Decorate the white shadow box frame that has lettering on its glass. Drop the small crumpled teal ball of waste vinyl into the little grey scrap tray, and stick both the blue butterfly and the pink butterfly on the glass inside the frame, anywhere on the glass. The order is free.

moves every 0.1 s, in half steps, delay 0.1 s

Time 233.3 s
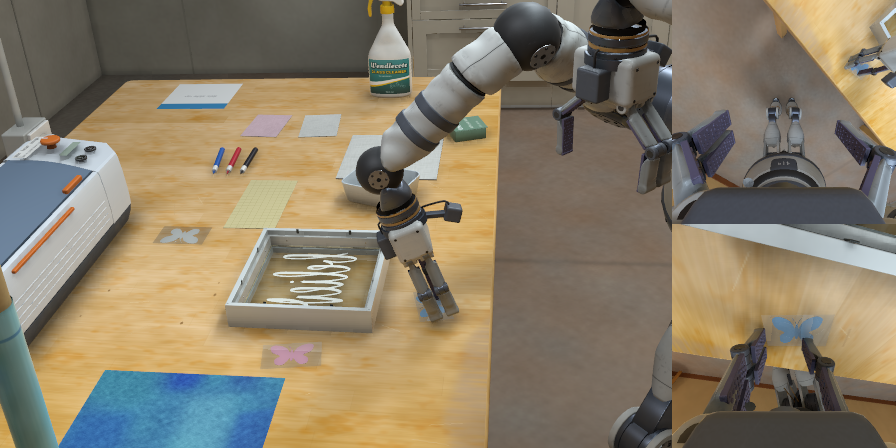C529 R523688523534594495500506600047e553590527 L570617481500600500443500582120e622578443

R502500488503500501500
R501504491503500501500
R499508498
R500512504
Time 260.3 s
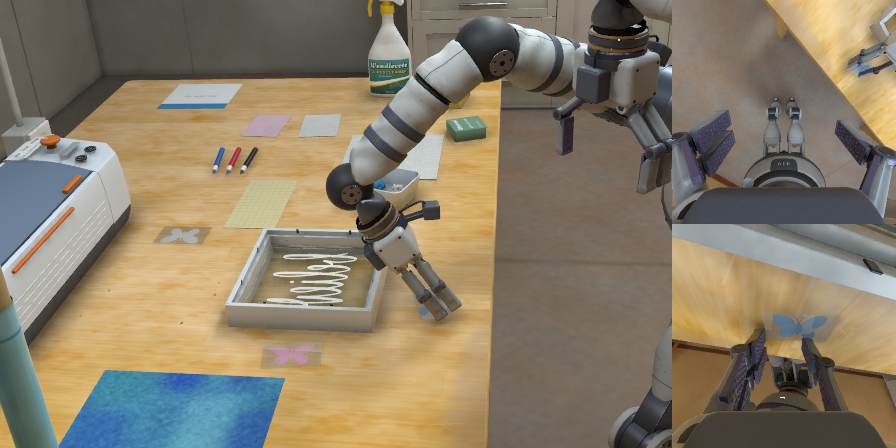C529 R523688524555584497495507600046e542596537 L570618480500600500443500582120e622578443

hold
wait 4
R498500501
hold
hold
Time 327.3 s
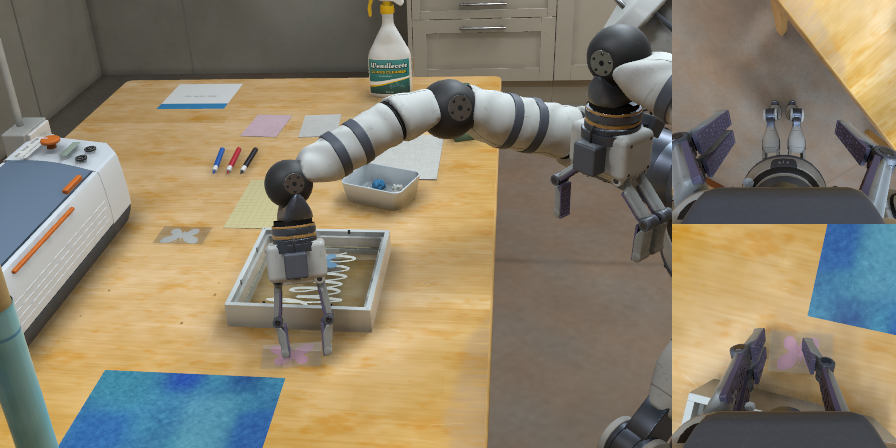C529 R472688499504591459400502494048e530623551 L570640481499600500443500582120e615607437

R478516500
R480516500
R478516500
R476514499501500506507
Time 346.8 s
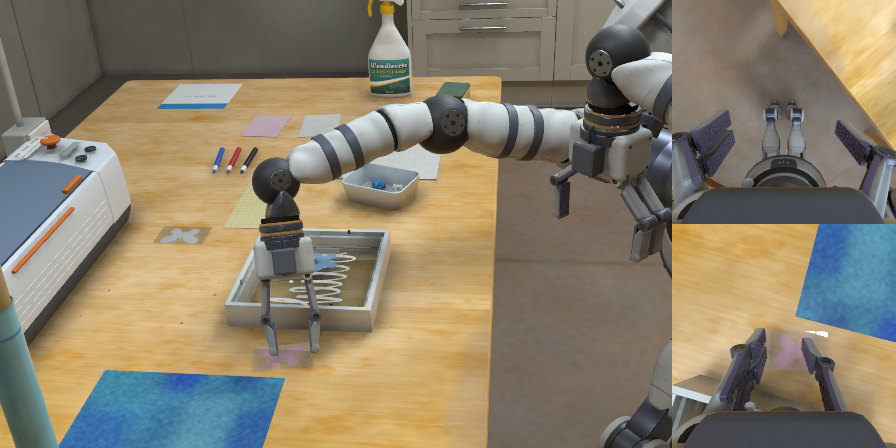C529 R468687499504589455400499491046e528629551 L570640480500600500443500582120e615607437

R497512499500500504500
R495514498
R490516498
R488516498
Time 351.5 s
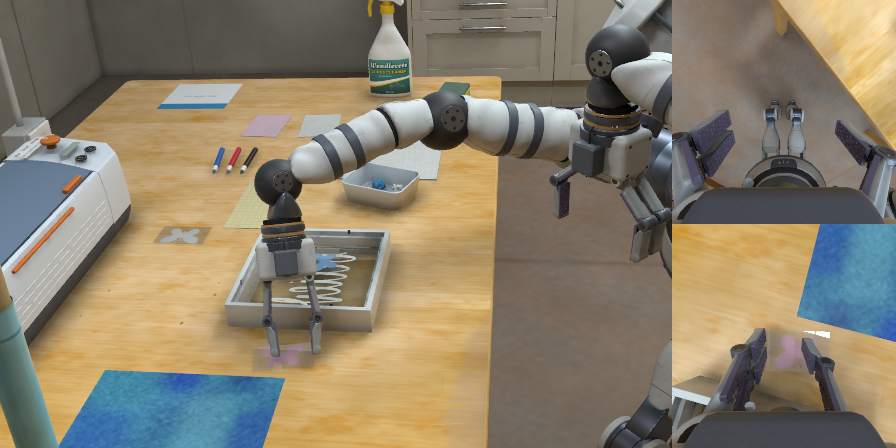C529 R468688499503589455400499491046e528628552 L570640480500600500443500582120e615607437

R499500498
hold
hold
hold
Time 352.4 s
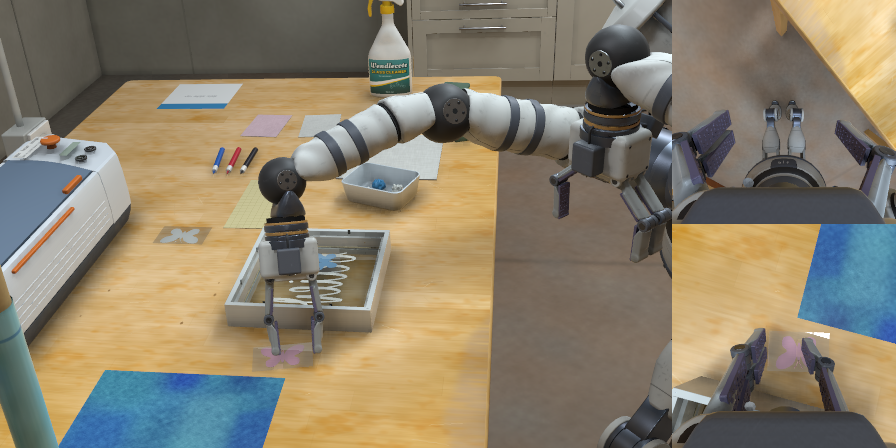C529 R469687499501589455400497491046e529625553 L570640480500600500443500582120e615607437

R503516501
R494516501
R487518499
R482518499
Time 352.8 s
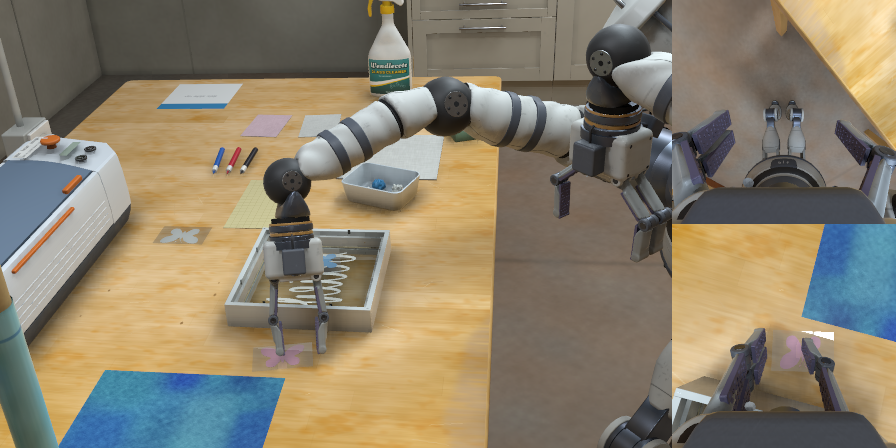C529 R470688499501589454400497491047e529624554 L570640481499600500443500582120e615607437

R478518499
R478518499
R480518498
hold
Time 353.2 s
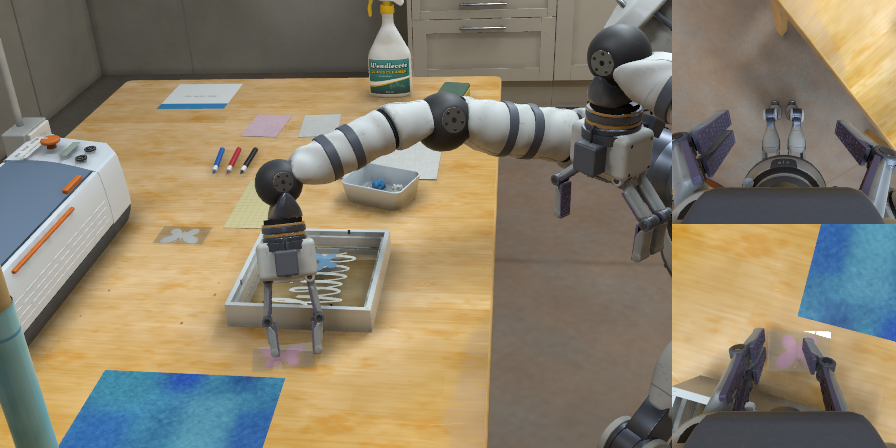C529 R468688499504589455400500491049e527629551 L570640481499600500443500582120e615607437

R484516498
R486516497
R490516498
R493512499
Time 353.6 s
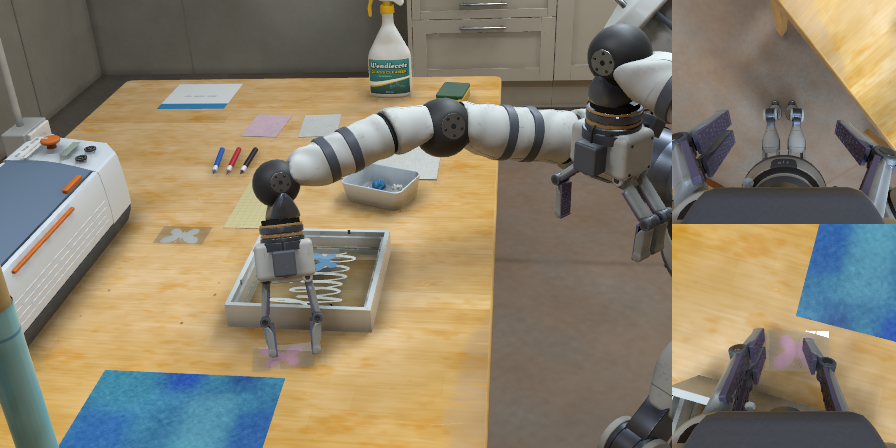C529 R468688499504589455400500491049e527630550 L570640481499600500443500582120e615607437

R497510497
R499506498
R501504497
R501504497
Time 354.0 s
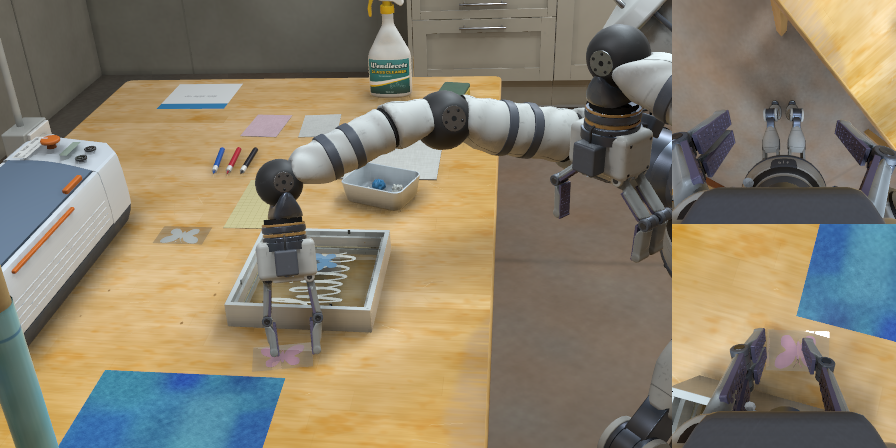C529 R468688499503589455400498491047e528627552 L570640481500600500443500582120e615607437

hold
R499504498
hold
hold
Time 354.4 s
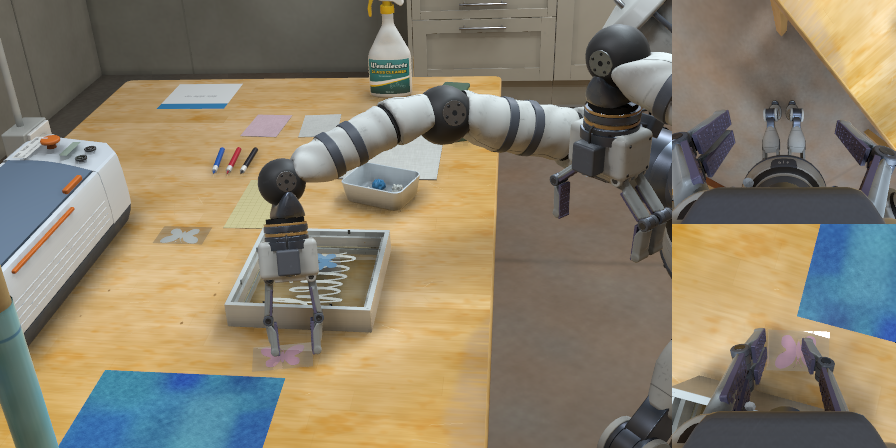C529 R468688499502589455400497491046e528626553 L570640480500600500443500582120e615607437

R499502498
hold
hold
hold
R499500498
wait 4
R500498500
hold
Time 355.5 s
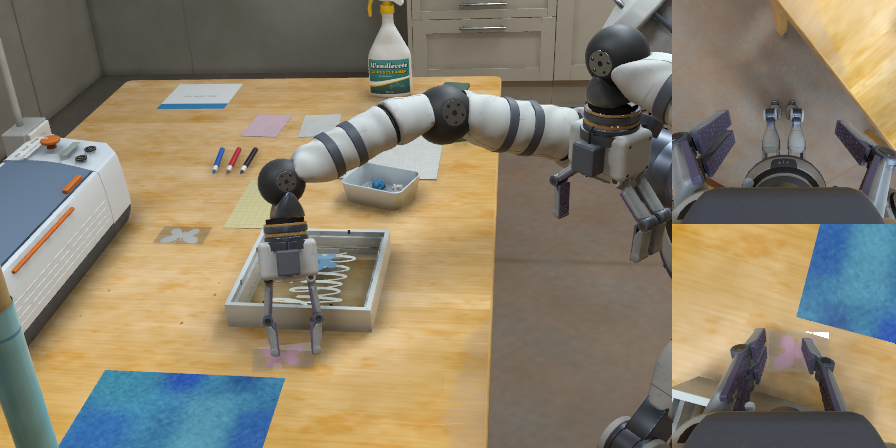C529 R468688499501589455400497491046e528626552 L570640480500600500443500582120e615607437

hold
hold
R498500501
R498498501
hold
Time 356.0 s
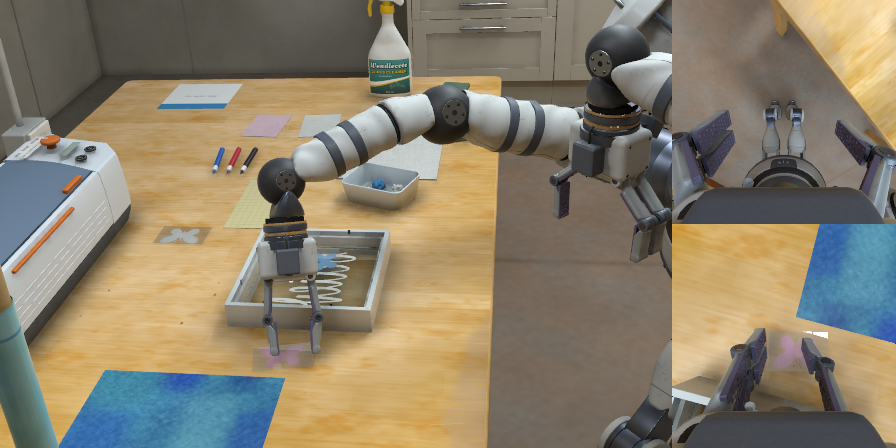C529 R468687499501589455400497491046e528626553 L570640480500600500443500582120e615607437

hold
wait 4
R513496501500500496480
R527494502501500491500
R523496503502500488500
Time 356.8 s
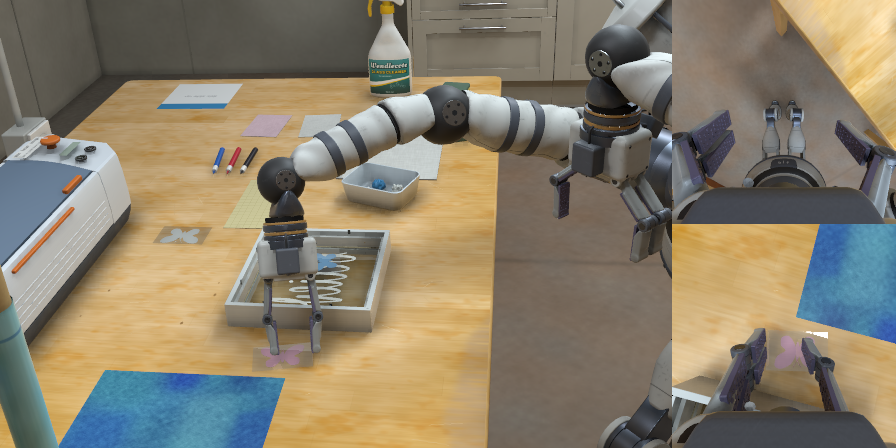C529 R469687499502589455400498491046e528625553 L569640480500600500443500582120e615607437

R512500502502500488500
R503504501501500491500
hold
R500506500
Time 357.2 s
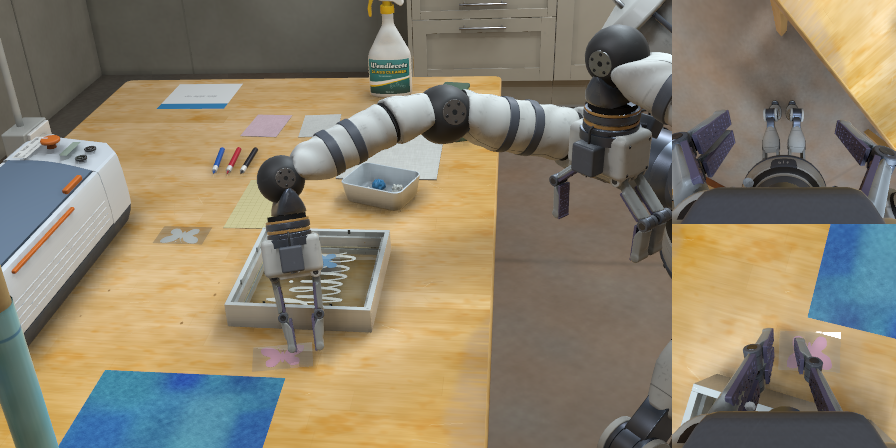C529 R472687499508589455401505491026e528626552 L569640480500600500443500582120e615607437

R502510499
R500512500
R497512499
R493510499
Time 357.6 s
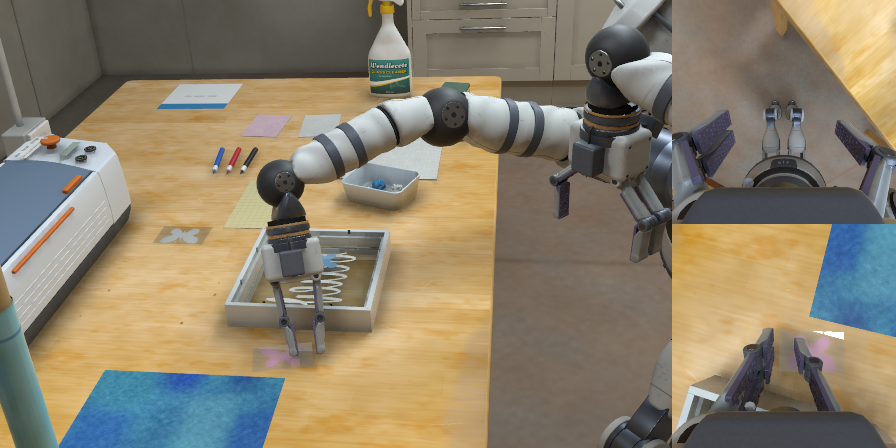C529 R472688499509589455401505491026e528627552 L570640480500600500443500582120e615607437

R488512498
R487512499
R484512498
hold
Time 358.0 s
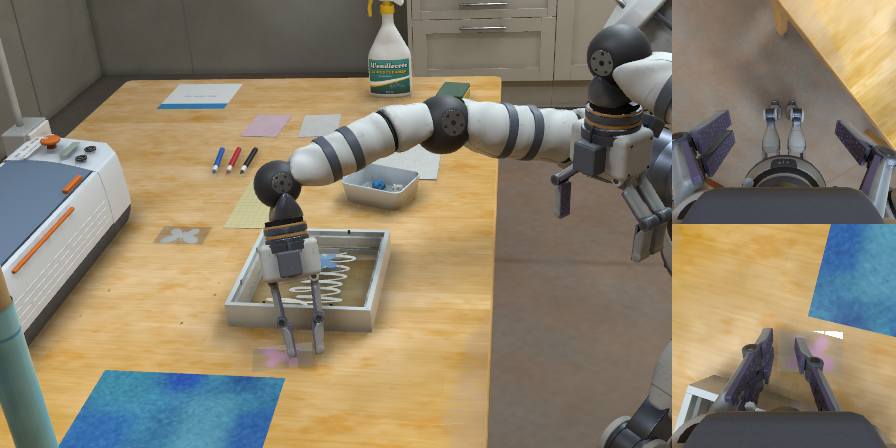C529 R471688499510589455401507491028e527630551 L570640480499600500443500582120e615607437

hold
hold
R484512498
R480510498
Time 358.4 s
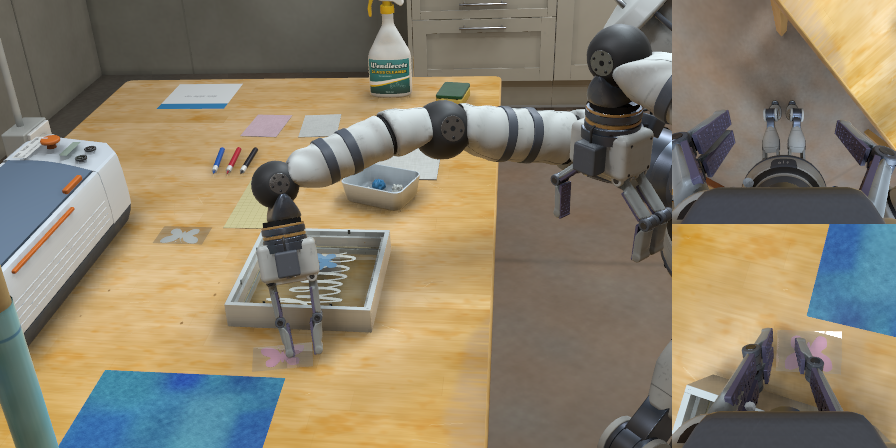C529 R471688499510589455401507491028e527631550 L570640481499600500443500582120e615607437

hold
hold
R488510498
hold
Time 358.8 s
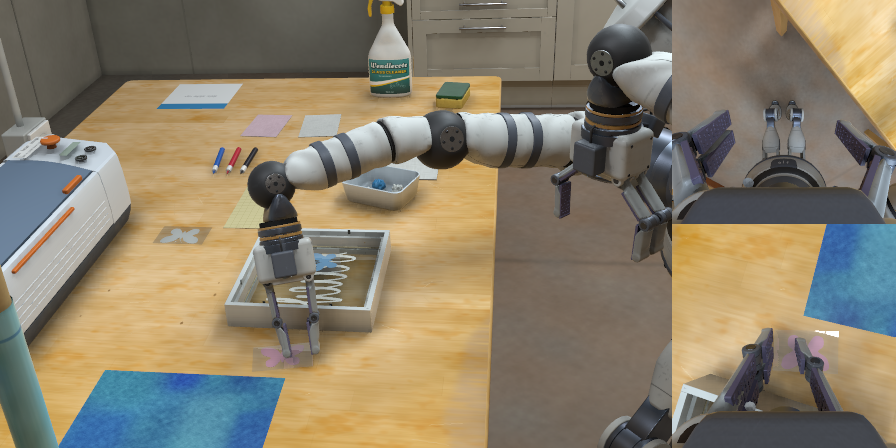C529 R470688499511589456401507491028e527635549 L570640481499600500443500582120e615607437

hold
R490510498
R493508499
R495508498
R496508500
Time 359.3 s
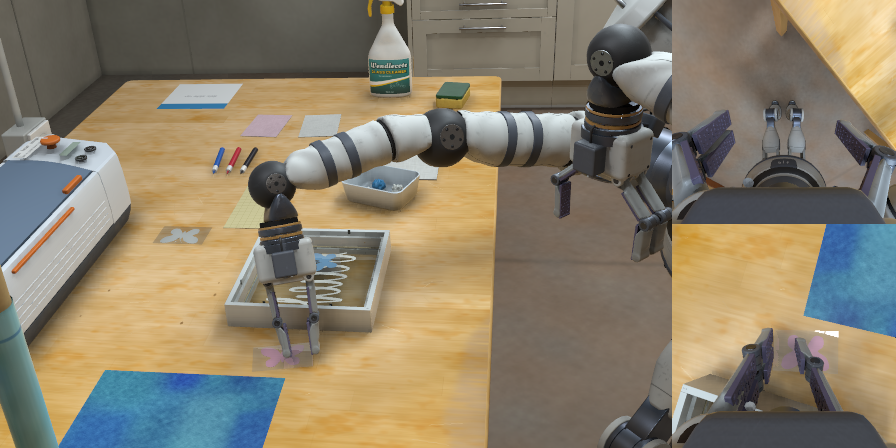C529 R470688499510589456401507491028e527633549 L570640481499600500443500582120e615607437

R497506499
R498504501
R500502500
hold
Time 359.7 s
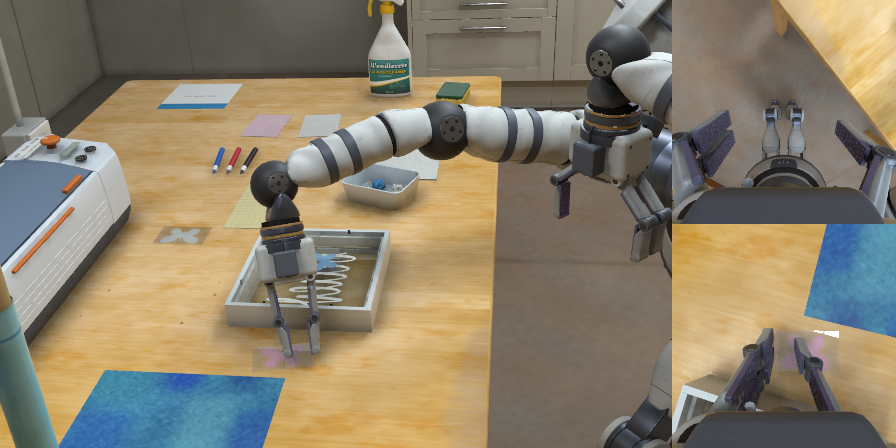C529 R470688499509589455401506491027e527631550 L570640480500600500443500582120e615607437

hold
hold
R498500501
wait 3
R497500499
hold
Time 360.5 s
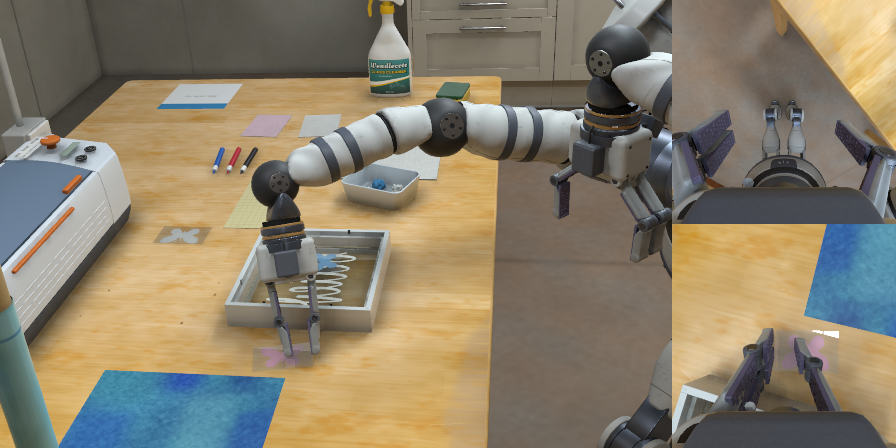C529 R470688499509589455401505491027e527630551 L570640480500600500443500582120e615607437

hold
R497498499
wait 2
R498496501
hold
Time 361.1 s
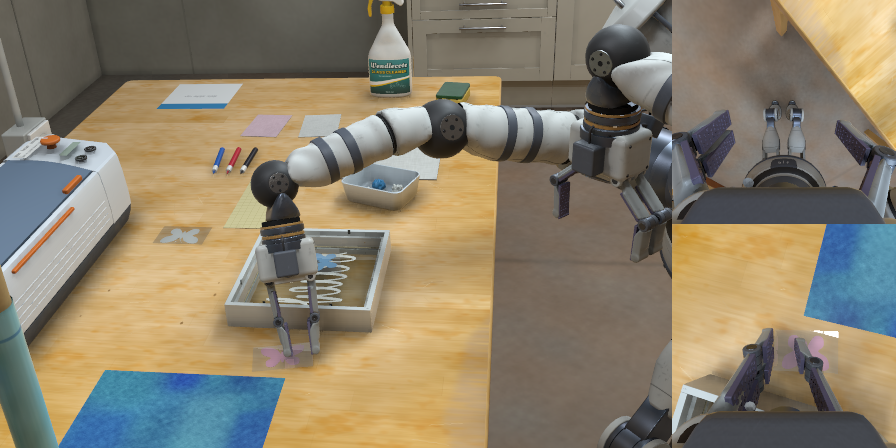C529 R470688499509589455401506491027e527631550 L570640480500600500443500582120e615607437

hold
hold
hold
R503498501
R506496499
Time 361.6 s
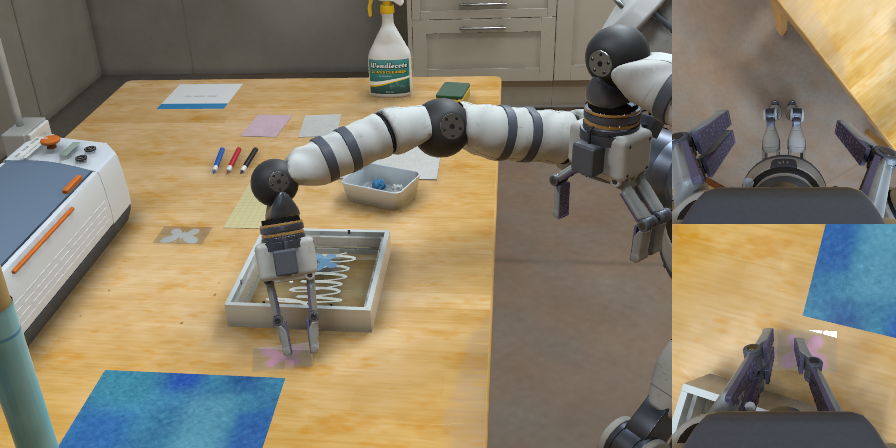C529 R470688500509589455401505491026e527630551 L570640480500600500443500582120e615607437

R509496501
R511500500
R506502499
R502504499
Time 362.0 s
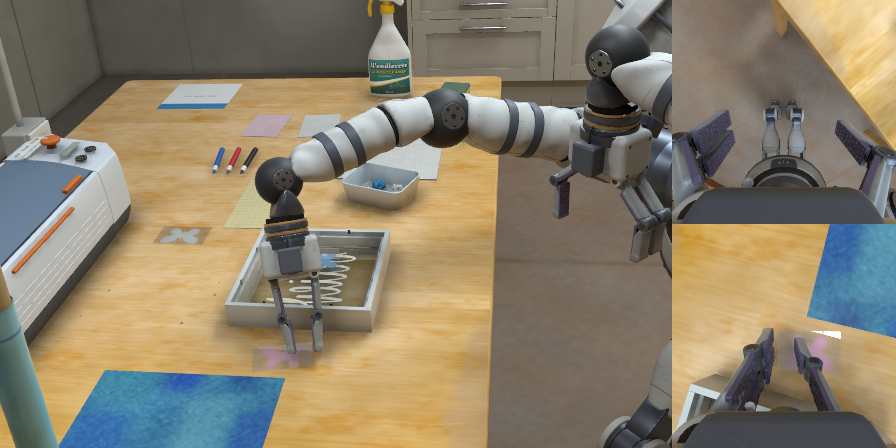C529 R472687499509589455401505491026e528627552 L570640480500600500443500582120e615607437

R500506500
R500508500
hold
hold
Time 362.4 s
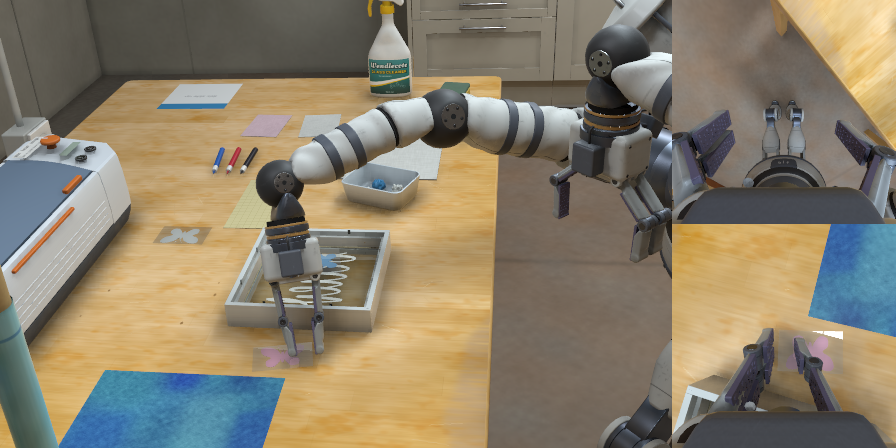C529 R472688499509589455401505491026e528627552 L570640480500600500443500582120e615607437

R495504498
R492504497
R490504498
R490504498
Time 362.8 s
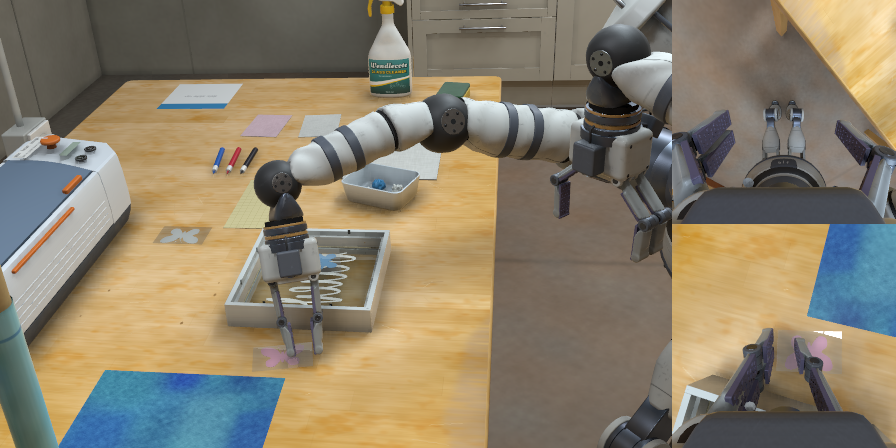C529 R471688499509589455401506491027e527629551 L570640480500600500443500582120e615607437

R491504499
hold
hold
hold
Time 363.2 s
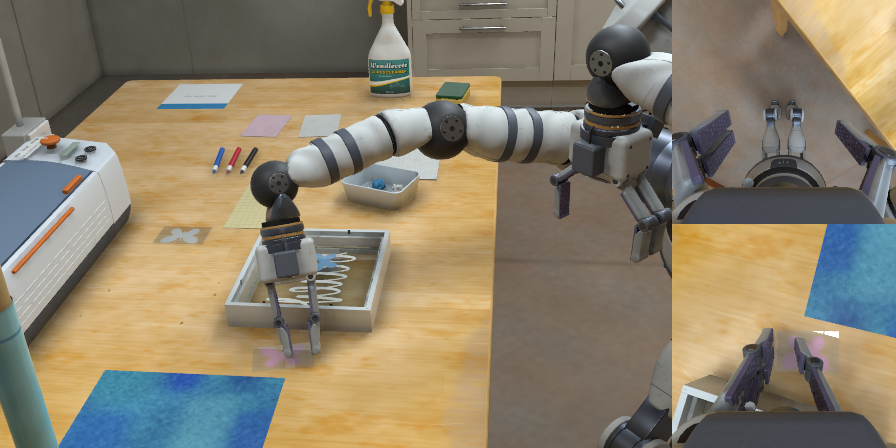C529 R470688499510589455401506491027e527631550 L570640480499600500443500582120e615607437

R493504499
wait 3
R493504499
hold
R491504499
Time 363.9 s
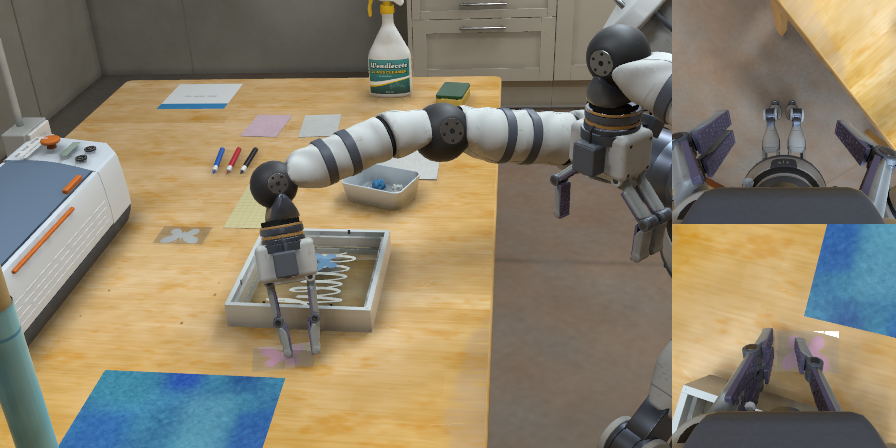C529 R470688499510589456401506491027e527632550 L570640480499600500443500582120e615607437

hold
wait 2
R491504499
hold
hold
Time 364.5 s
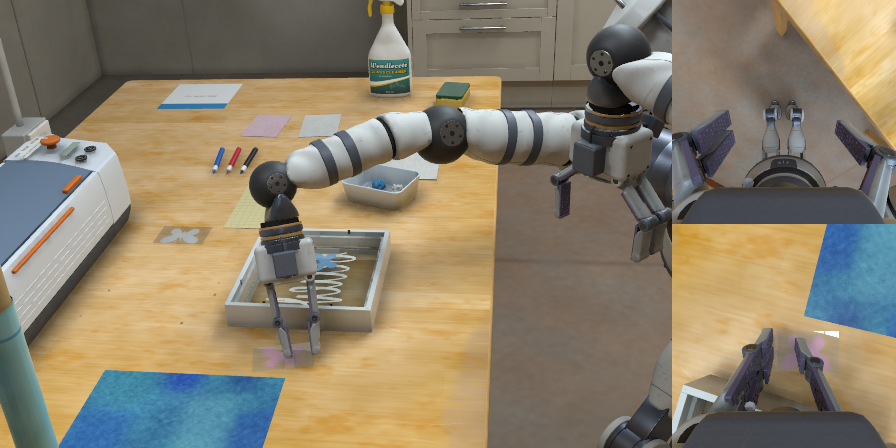C529 R470688499510589456401507491028e527633549 L570640480499600500443500582120e615607437

R489504500
R488504498
hold
hold
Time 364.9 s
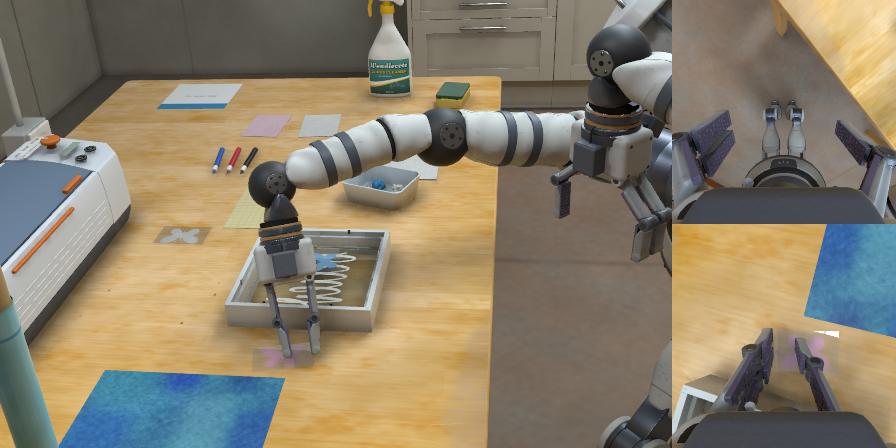C529 R470688499511589456401507491028e527634549 L570640480499600500443500582120e615607437

R491502499
R491500499
R493498499
R496496500
